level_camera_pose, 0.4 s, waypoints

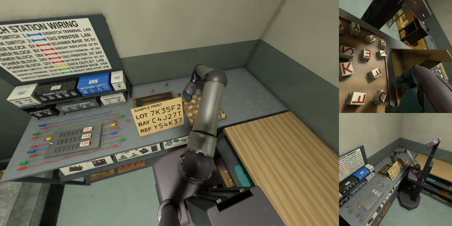R 144 697 625, -22 97 9, -39 0 -92, 25, tips 15 19 124, 16 74 125, 6 43 75, -10 40 66, -21 39 60. Base. Camera 771, 0 83 56, 100 0 0
R536674406478597509461500408025t500500500i500500500m500500500r500500500l500500500 B500500500

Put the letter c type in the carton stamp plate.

R536685407478597509461500408025m500501500
